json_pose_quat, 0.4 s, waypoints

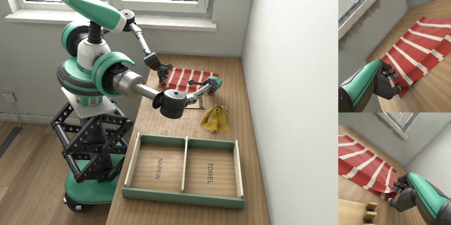R 593 -273 32, 27 22 -94, 73 58 35, 25, tips 15 27 125, 21 67 125, 4 67 125, -12 67 122, -28 69 109. L 428 -41 31, 1 0 -100, -87 -50 -1, 25, tips 15 -27 124, 21 -66 125, 4 -67 125, -13 -67 122, -27 -69 110. Base. Camera -324 -1186 975, 43 62 -66, 82 -57 0
{"right": {"position": [0.593, -0.273, 0.032], "rotation": [0.076, 0.428, 0.887, 0.159], "gripper": 0.025, "thumb": [0.015, 0.027, 0.125], "index": [0.021, 0.067, 0.125], "middle": [0.004, 0.067, 0.125], "ring": [-0.012, 0.067, 0.122], "little": [-0.028, 0.069, 0.109]}, "left": {"position": [0.428, -0.041, 0.031], "rotation": [0.002, -0.866, 0.499, -0.004], "gripper": 0.025, "thumb": [0.015, -0.027, 0.124], "index": [0.021, -0.066, 0.125], "middle": [0.004, -0.067, 0.125], "ring": [-0.013, -0.067, 0.122], "little": [-0.027, -0.069, 0.110]}, "base": [0.000, 0.000, 0.000]}

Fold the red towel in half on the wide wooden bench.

{"right": {"position": [0.589, -0.275, 0.056], "rotation": [0.075, 0.447, 0.878, 0.154], "gripper": 0.043, "thumb": [0.015, 0.017, 0.125], "index": [0.021, 0.076, 0.125], "middle": [0.004, 0.077, 0.125], "ring": [-0.012, 0.076, 0.122], "little": [-0.028, 0.079, 0.109]}, "left": {"position": [0.428, -0.040, 0.057], "rotation": [0.001, -0.847, 0.532, -0.005], "gripper": 0.037, "thumb": [0.015, -0.021, 0.124], "index": [0.021, -0.072, 0.125], "middle": [0.004, -0.072, 0.125], "ring": [-0.013, -0.073, 0.122], "little": [-0.028, -0.075, 0.109]}}
